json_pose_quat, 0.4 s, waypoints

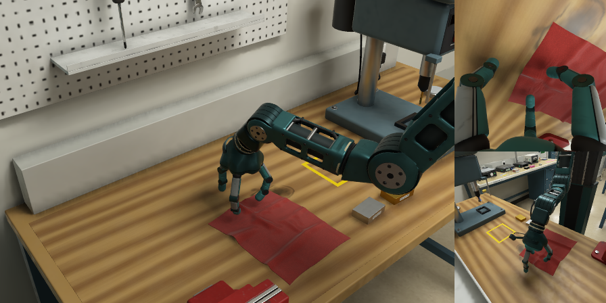R 540 150 34, 0 0 -100, -100 -8 0, 84, tips 0 -69 157, 35 20 152, -36 21 153. Camera -172 742 760, 66 -51 -54, -62 -79 -1
{"arm": {"position": [0.540, 0.150, 0.034], "rotation": [0.000, 0.735, -0.678, 0.000], "gripper": 0.084, "thumb": [0.000, -0.069, 0.157], "index": [0.035, 0.020, 0.152], "middle": [-0.036, 0.021, 0.153]}}

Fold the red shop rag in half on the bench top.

{"arm": {"position": [0.540, 0.150, 0.033], "rotation": [-0.002, 0.734, -0.679, 0.000], "gripper": 0.071, "thumb": [0.000, -0.049, 0.153], "middle": [-0.035, 0.021, 0.153]}}
